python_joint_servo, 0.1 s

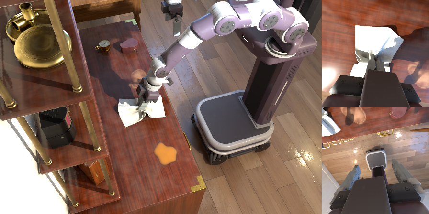R joints -20 18 17 90 0 55 20, 447 -46 1064, 0 0 -100, 0 -100 0, 94. L joints 0 58 15 63 0 23 1, 656 186 877, 37 0 -93, 1 -100 1, 7. Torso joints 731. Camera 822 935 1926, -19 -56 -81, -95 31 1
right.servo_j([-0.355, 0.319, 0.291, 1.571, -0.001, 0.960, 0.356])
right.gripper.move(0.094)
left.servo_j([-0.006, 1.009, 0.257, 1.096, -0.002, 0.394, 0.017])
left.gripper.move(0.007)
torso.move(0.731)

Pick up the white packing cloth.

right.servo_j([-0.356, 0.317, 0.291, 1.574, -0.001, 0.960, 0.357])
left.servo_j([0.012, 0.967, 0.254, 1.121, -0.004, 0.426, 0.036])
left.gripper.move(0.004)
